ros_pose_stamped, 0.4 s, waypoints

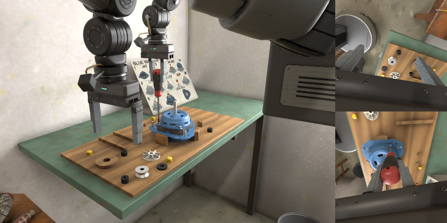R 556 -91 254, 0 -1 -100, 100 7 0, 31. L 420 271 205, 0 0 -100, 100 1 0, 110. Base. Camera 39 647 430, 51 -80 -32, -84 -54 -1
right_pose: {position: {x: 0.5562, y: -0.0912, z: 0.2536}, orientation: {x: 0.681, y: 0.733, z: -0.003, w: 0.004}}
right_gripper: {position: 0.0310}
left_pose: {position: {x: 0.4204, y: 0.2712, z: 0.2048}, orientation: {x: 0.705, y: 0.709, z: -0.001, w: 0.001}}
left_gripper: {position: 0.1100}
base: {forward: 0.0000, left: 0.0000, turn_left: 0.000}

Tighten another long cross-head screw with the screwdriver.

right_pose: {position: {x: 0.5562, y: -0.0912, z: 0.2484}, orientation: {x: 0.632, y: 0.775, z: -0.004, w: 0.005}}
right_gripper: {position: 0.0004}
left_pose: {position: {x: 0.4203, y: 0.2710, z: 0.2047}, orientation: {x: 0.705, y: 0.709, z: -0.001, w: 0.001}}
